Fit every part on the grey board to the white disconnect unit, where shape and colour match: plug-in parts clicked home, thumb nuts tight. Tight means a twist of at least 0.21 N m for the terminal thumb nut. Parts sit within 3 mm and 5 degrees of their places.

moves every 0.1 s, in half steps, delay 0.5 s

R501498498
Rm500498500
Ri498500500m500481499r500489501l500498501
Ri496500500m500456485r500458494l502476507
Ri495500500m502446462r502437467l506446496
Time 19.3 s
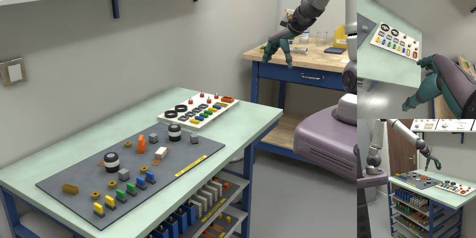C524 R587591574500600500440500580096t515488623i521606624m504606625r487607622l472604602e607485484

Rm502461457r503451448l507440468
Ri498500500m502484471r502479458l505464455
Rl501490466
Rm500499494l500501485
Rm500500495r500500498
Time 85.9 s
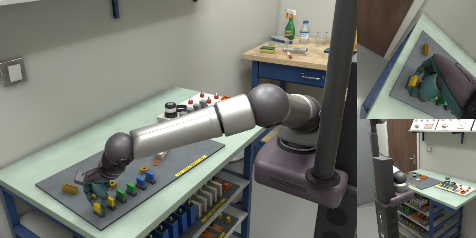C524 R440650447500600500424500565017t515524624i515568625m507544574r490540566l479539560e549577439

Rm500500497r500500497
Rt501515496i502486496m500500497r500500497l501501497
Rm500500497r500500497
Rm500500497r500500497l500500498
Rm500500497r500500497l500500498
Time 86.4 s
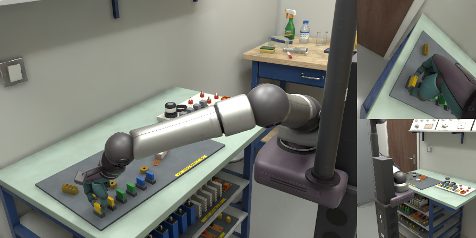C524 R440650447500600500424500565015t515525624i515566625m507544573r490540566l479539559e549577439

hold
R501496502m500500497r500501497l500501498
R501478502
R502456506
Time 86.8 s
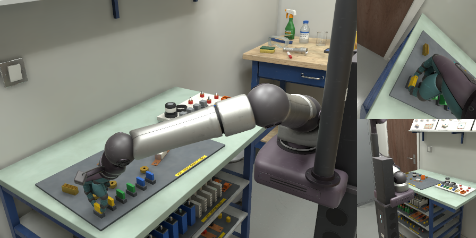C524 R440650447500600500424500565013t515526624i515565625m507544569r490540562l479540555e549577439

R506434521m500501498r499501499l500501499e509470511
R509424541e513458517
R515426572500498500500e515448523
R517436598r500501499l500500499
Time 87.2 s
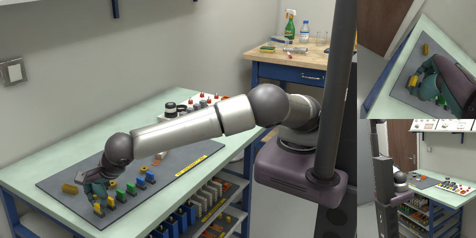C524 R440650447500600500424500565013t515526624i515565625m507544565r490541558l479541553e549577439

R524454617500498500500
R527472628500498500500
R533486631
R535494632500498500500
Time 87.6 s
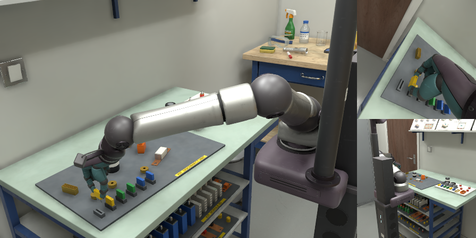C524 R440639452500600500424500565014t515526624i515565625m507545563r490542557l478542552e550572441

R540498628
R543500628
R547500628500498500500e506456551
R549498626
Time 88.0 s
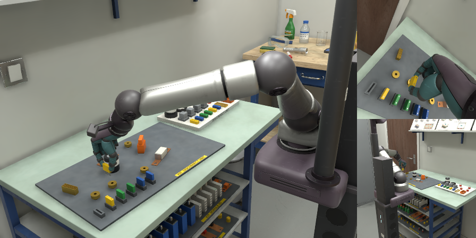C524 R444631472500600500423500563014t515527624i515565625m507545563r490542556l478542551e553560447

R553498625
R556498623501498502500
R561498622
R564498620
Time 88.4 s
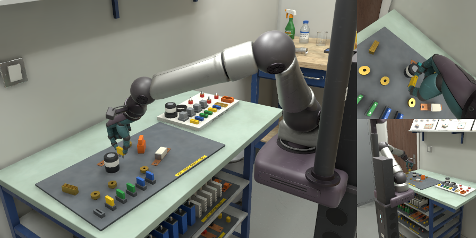C524 R451631496500600500422500563014t515527624i515565625m507545563r490542556l478542551e555551457

R566498619502498499500
R569498616
R572498614500498500500
R576498613
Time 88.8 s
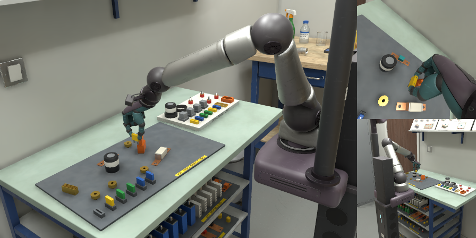C524 R460631518500600500421500562014t515527624i515565625m507545563r490542556l478542551e556542468

R578498612500498500500
R581498609
R584498607500498500500
R587498604
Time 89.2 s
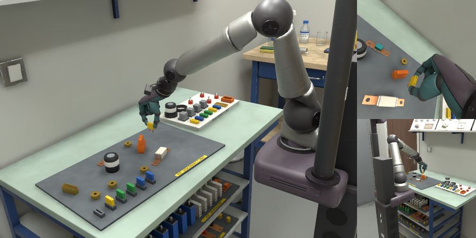C524 R471631539500600500421500561014t515527624i515565625m507545563r490542556l478542551e559535483

R589500603
R588506599500498500500e525496552
R583518588e514500547
R573528575e502504546
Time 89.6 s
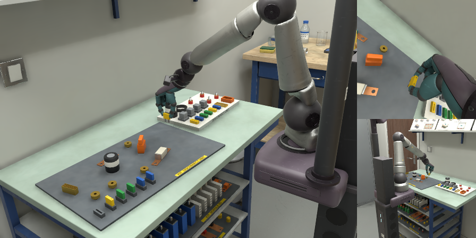C524 R485631559500600500420500560014t515527624i515565625m507545563r490542556l478542551e565530498

R556538553e494506545
R538542534e490506540
R519530515e493506528
R510514507e495504514
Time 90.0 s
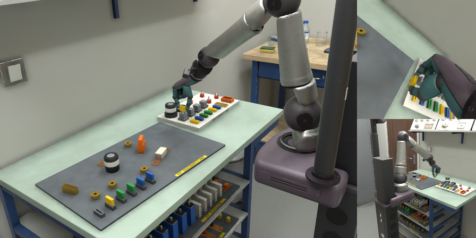C524 R500632577500600500419500559014t515527624i515565625m507545563r490542556l478542551e571528509

R504502502
hold
R502500499500498500500
hold
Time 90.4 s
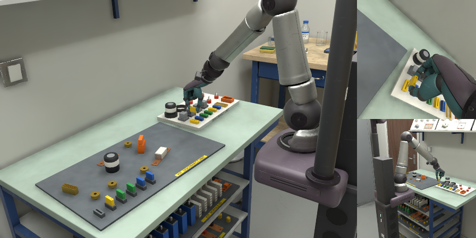C524 R509639586500600500419500559014t515527624i515565625m507545563r490542556l478542551e571528517

hold
hold
hold
hold
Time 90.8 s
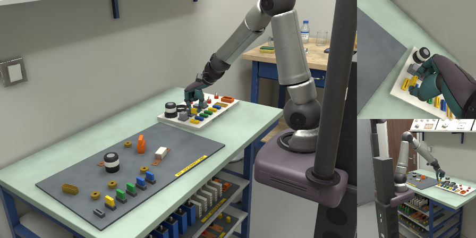C524 R510640586500600500419500559014t515527624i515565625m507545563r490542556l478542551e570529519

R502498499
R500500497
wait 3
R504510499
R503522500
R504524502
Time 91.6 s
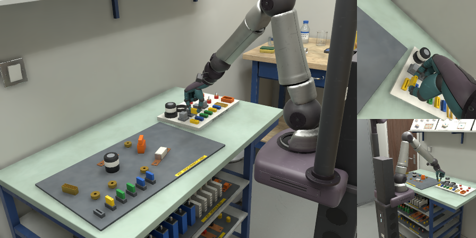C524 R509640586500600500419500558014t515527624i515565625m507545563r490542556l478542551e570529519

R501518504
R501510504
R501510504
R502508503
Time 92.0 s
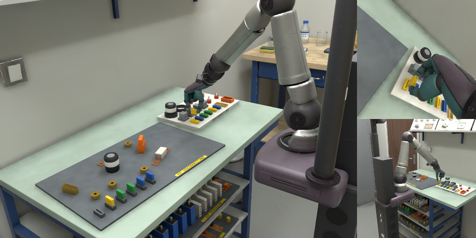C524 R509641586500600500419500558014t515527624i515565625m507545563r490542556l478542551e570529519

R502508499
Rt500514496r500501500
hold
hold
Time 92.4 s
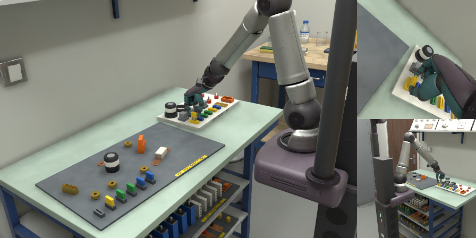C524 R509644587500600500419500558014t515527624i515565625m507545563r490542556l478542551e569530522

R504508499t501518495i503482494
R504512499t503531488i506470487m500500501r500499501l501500501
R506516498t505541481i508461479
R505518496t505542480i508460479
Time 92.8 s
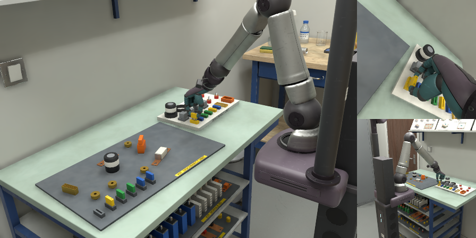C524 R509645587500600500419500558014t515526624i515565625m507545563r490543556l478542551e569530524

R505520496r500501499
R505522496t505540481i508459478m500500499l500500499
R505522496t506539481
hold
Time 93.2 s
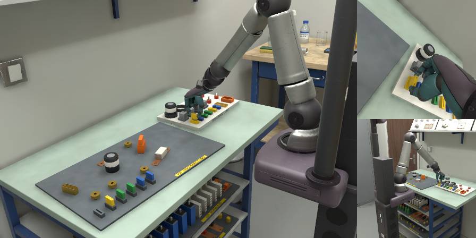C524 R509646587500600500419500558013t514527624i515565625m507545563r490543557l478541551e569530524

hold
hold
R502506499t504530488i505467486
R500500500t501511497i501488497
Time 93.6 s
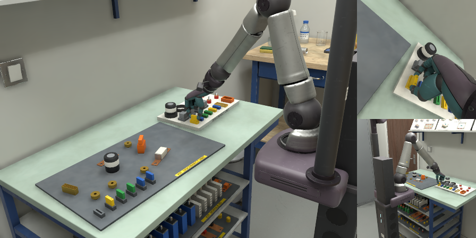C524 R510648587500600500419500558012t514529623i515566625m507545563r490543556l478542551e569531526

R498498501t500499500i500501500
R500500500t500497500i500503500
Rt500496500i500505500
Rt501495500i500506500m500499505r500498503l500499503
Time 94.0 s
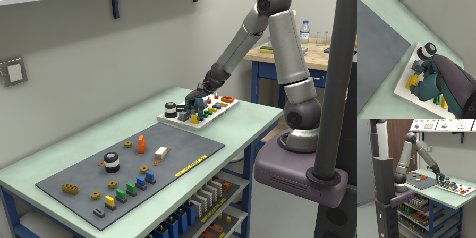C524 R510648587499600500419499558011t514529623i516566625m507545563r490543556l478541551e569531527

Rt501495501i499503500m500499506r500499503
R502494499t501497501m499500506r500498507l501498506
R500478497t501500501m499500506r500500504l501499503
R496460495t500501500m500500505r500500504l500500502
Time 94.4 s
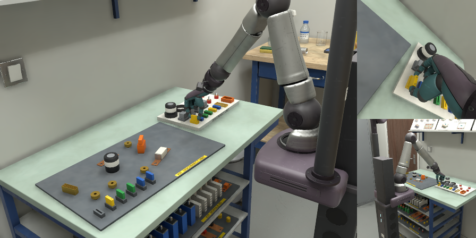C524 R510648587500600500419500558016t514525623i516569625m507545563r490543556l478541551e569531526

R480446480m500499503r500500502l500500502
R459442463500502500500t500499500i500501500m500500502r500500502l501499503
R438452442
R423464426r500499501l500500502
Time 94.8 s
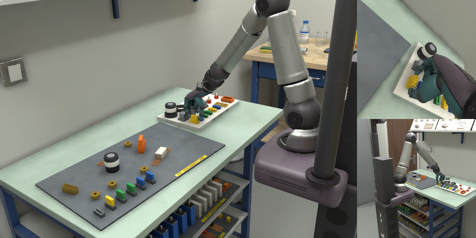C524 R509648587500600500419500558023t515520624i515573625m506544569r490541562l479539556e569531526

R416480410500502500500t500499500r500499501
R416490403500504500500
R419496398e459516420
R421498394e460520412
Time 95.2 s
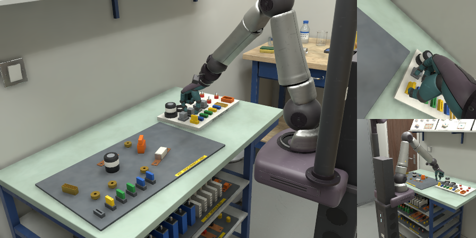C524 R505639583500600500419500559022t515521624i515573625m506543574r490541565l479539559e569529518

R429500388501502502500
R435498386
R443498383500504500500
R449498381
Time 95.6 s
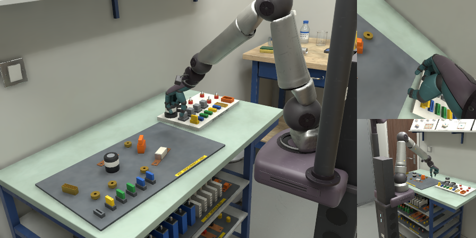C524 R490636567501600500420501560024t515520624i515574625m506544574r490540566l479539560e565529507

R454498377
R461500376498502501500
R468500373
R475500373498502501500e516544402
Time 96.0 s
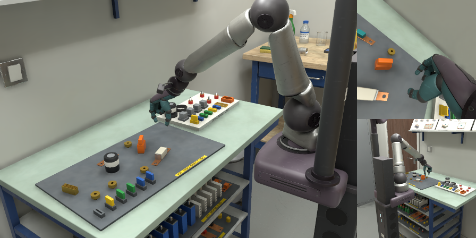C524 R477636548500600501421500561024t515520624i515574625m506544574r490540566l479539560e559533491

R481498371500502500500e524546403
R489498370500502500500
R494502371500502500500
R499506374500502500500
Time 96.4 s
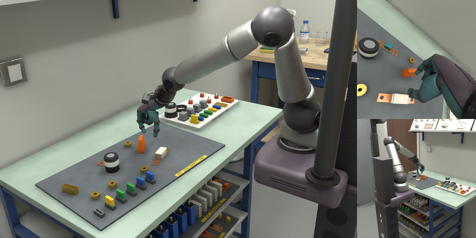C524 R468636526500600500422500562024t515520624i515574625m506544574r490540566l479539560e558539474

R504514386500502500500
R506524400500502500500e523536452
R508534428e512524470
R506536452e504518482
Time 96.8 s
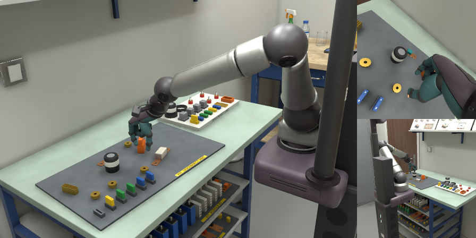C524 R465636502500600500423500563024t515520624i515574625m506544574r490540566l479539560e562547457

R505526476e498512491
hold
R502504499
hold
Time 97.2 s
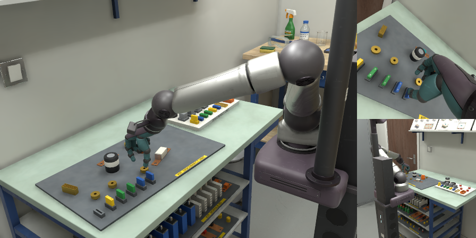C524 R465639482500600500424500565024t515520624i515574625m506544574r490540566l479539560e567554446

hold
hold
hold
hold
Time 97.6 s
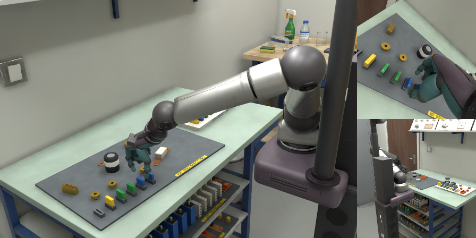C524 R465643478500600500424500565024t515520624i515574625m506544574r490540566l479539560e568557443

R502498503
hold
hold
R501498502
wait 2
R503510500
R503520500
R503528500
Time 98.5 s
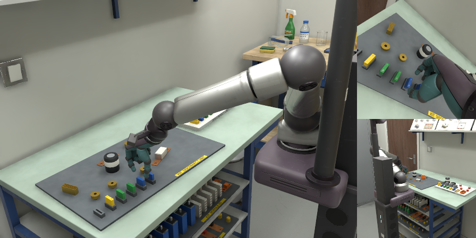C524 R465643478500600500424500565024t515520624i515574625m506544574r490540566l479539560e568556443

R501526502
R501524502
R501522502
R501514502
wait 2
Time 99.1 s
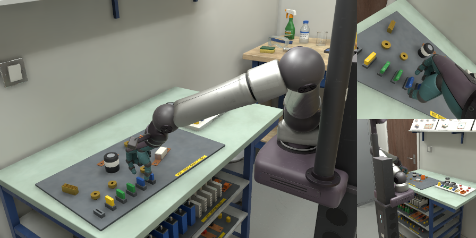C524 R466646478500600500424500565024t515520624i515574625m506544574r490540566l479539560e567558443

Rt500505500i500495500
hold
Rt500505500i500495500
Rt500504500i500495500
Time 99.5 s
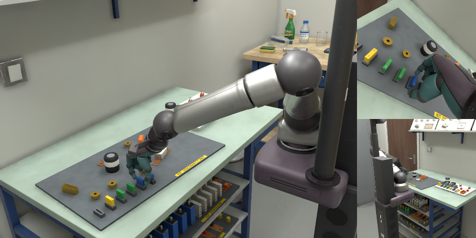C524 R465650478500600500424500565024t515520624i515574625m506544574r490540566l479539560e565559442

Rt500504500i500495500
Rt500501500i500497500
Rt501504499i501495499l500500499
Rt501510497i501490497m500500497r500500497l501500497
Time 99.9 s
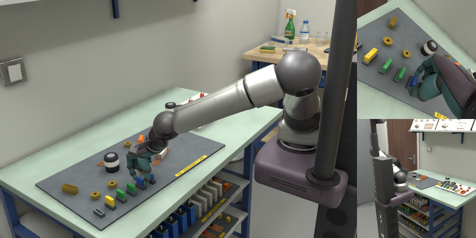C524 R465650478500600500424500565018t515524624i515570625m506544574r490540566l479539560e565559442

Rt501514496i502486496
Rm500500497r500500497l501501497
Rt501514496i502486496m500500497r500500497l501500497
Rm500500497l500500498
Rt501514497m500500497r500500497l500500498
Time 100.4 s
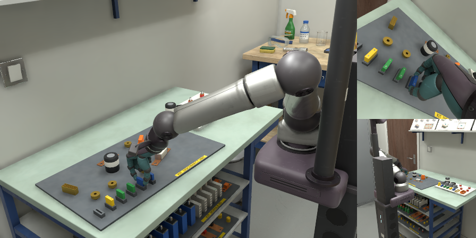C524 R465650478500600500424500565015t515526625i515567626m506544574r490540566l478539560e565559442

hold
R501496502m500500497r500501497l500501498
R501478502
R502458506m500500497l500501498
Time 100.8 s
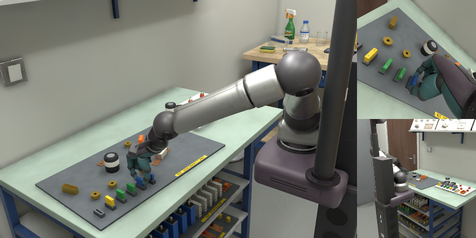C524 R465650478500600500424500565013t515527624i516566625m506544570r490540562l479540556e565559442

R499438521m500501498r499501499
R498430544500498500500
R496432574
R498442600500498500500m500501499r500501499l500501499
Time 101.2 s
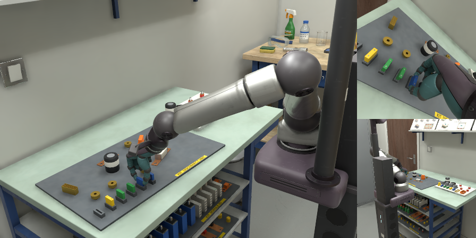C524 R465650478500600500424500565013t515527624i515566625m506544567r491540559l479540554e565559442

R500460618
R503474626500498500500
R509488630500498500500
R514494630
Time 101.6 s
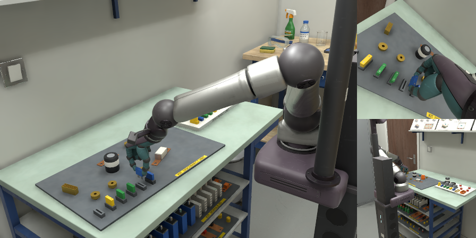C524 R465641481500600500423500564013t515527624i515566625m506545564r490542557l478541552e567554446

R523498631501498502500
R529498629
R535498627500498500500
R541498625500498500500
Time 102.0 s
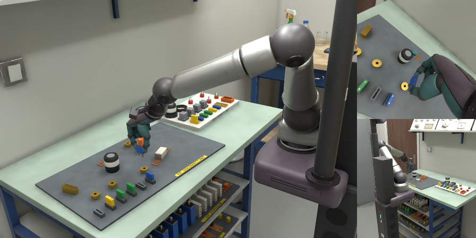C524 R465633500500600500423500563014t515527624i515566625m506546563r490542556l478542551e564546457

R546498623e501472587
R554498620501498502500e507474585
R562498617e514476585
R566498616500498500500e523478586
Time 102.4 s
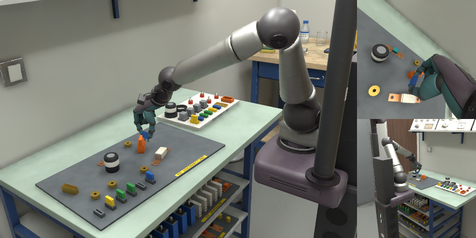C524 R468633523500600500422500562014t515527624i515566625m506546563r490542556l478542551e560539472

R572498611500498500500e528482582
R577498607e531484577
R583498602501498502500e534486570
R588498601500498500500e533490563
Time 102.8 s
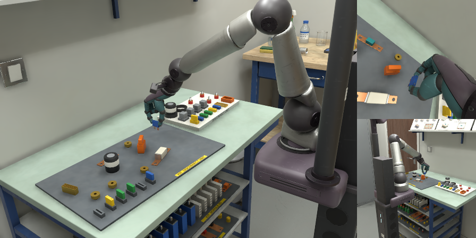C524 R475633546500600500421500561014t515527624i515566625m506546563r490542556l478542551e560533488

R591500596500498500500e533494556
R592506591500498500500e527498552
R588514579e519500548
R578524566500498500500e510502546
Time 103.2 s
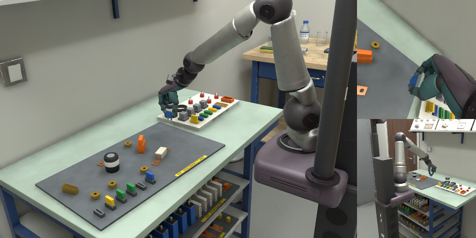C524 R487633566500600500420500560014t515527624i515566625m506546563r490542556l478542551e564530503

R561532547e500506540
R542536531
R522526516
R510514507
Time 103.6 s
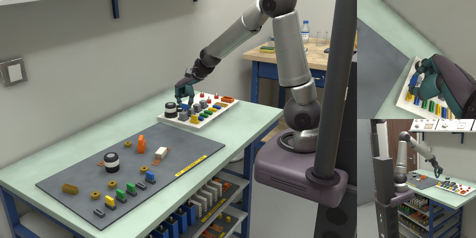C524 R502633583500600500420500559014t515527624i515566625m506546563r490542556l478542551e570528513

hold
hold
hold
R503510500500498500500
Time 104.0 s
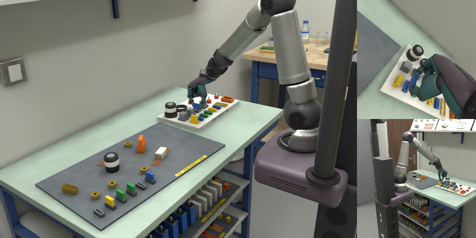C524 R514638593500600500419500559014t515527624i515566625m506546563r490542556l478542551e571529521

R504520499
R504520499
hold
R502502499
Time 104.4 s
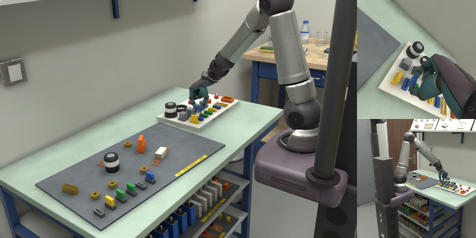C524 R515640594500600500419500559014t515527624i515566625m506546563r490542556l478542551e570530522

hold
hold
hold
hold
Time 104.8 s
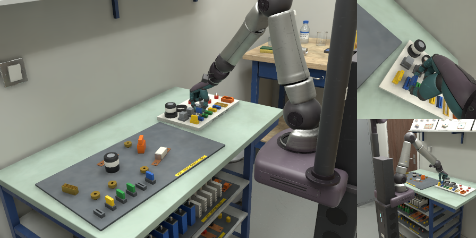C524 R515643594500600500419500558014t515527624i515566625m506546563r490542556l478542551e570530524

hold
R502498496
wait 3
R501502502
R501506504
R502510506
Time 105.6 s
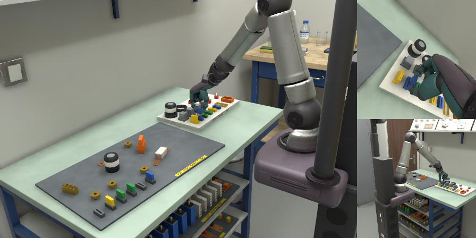C524 R515643594500600500419500558014t515527624i515566625m506546563r490542556l478542551e570530525

R502510506
R502510503
R502508499
hold
hold
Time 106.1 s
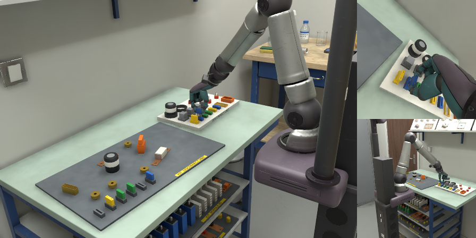C524 R515644594500600500419500558014t515527624i515566625m506546563r490542556l478542551e570530525

hold
R503508498t502519495i503483495m500499501
R503512498t504532488i505470488r500500501l501500501
R506518498t505541479i507461479
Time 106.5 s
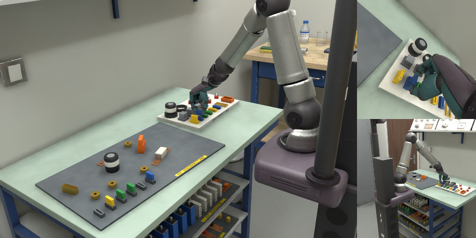C524 R515645594500600500419500558014t515527624i515566625m506546563r490542556l478542551e569531527

R506520498i507460479r500501500
R505520496t505541479i508459478
R505522496t505539481m500500499l500500499
Ri509456477
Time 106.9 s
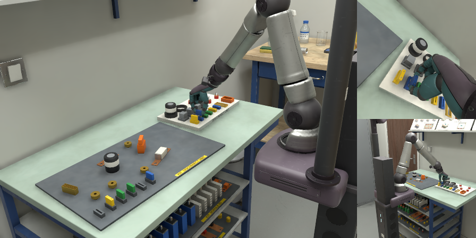C524 R515646594500600500419500558013t515527624i516566625m506545563r490542556l478542551e569531527

hold
R503512498
hold
hold
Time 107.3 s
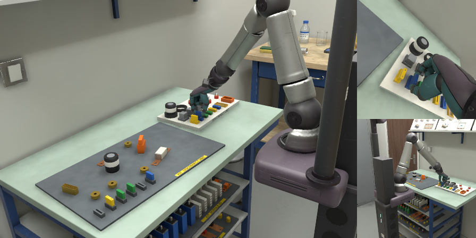C524 R515647594500600500419500558010t515531623i515568625m506545564r490543557l479542552e569531529

R500506500t503530488i506465486
R498500501t501511497i502487497
Rt500499500i500501500
Rt500498500i499504500
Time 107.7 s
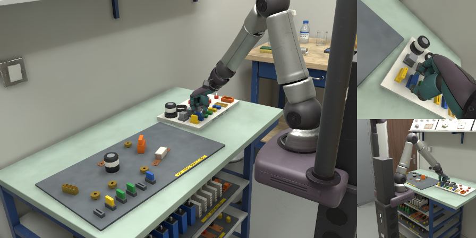C524 R515648594500600500418499558011t515531623i515568625m506545563r490543556l478542551e569532529

Rt500497499i499506500
Rt500493500i500506500m500499505r500498503l500498504
Rt500493500i500501500m500498507r500499503l500499503
R503494500t500496501m500499508r500498507l500498506
